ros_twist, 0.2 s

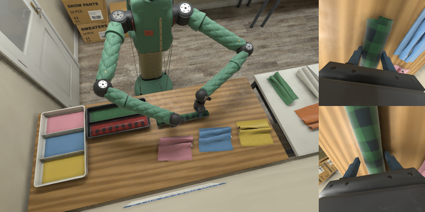R 762 4 44, -35 0 -94, 94 0 -35, 72. L 756 241 36, 31 0 -95, 95 1 31, 53. Base. Camera 1195 -181 1272, -42 9 -90, 20 98 1

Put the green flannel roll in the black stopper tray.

right_twist: {linear: {x: 0.001, y: 0.005, z: 0.007}, angular: {x: 0.02, y: -0.67, z: 0.00}}
right_gripper: {position: 0.072}
left_twist: {linear: {x: 0.016, y: 0.001, z: 0.000}, angular: {x: -0.03, y: 0.63, z: 0.00}}
left_gripper: {position: 0.048}
cmd_vel: {linear: {x: 0.000, y: 0.000}, angular: {z: 0.00}}
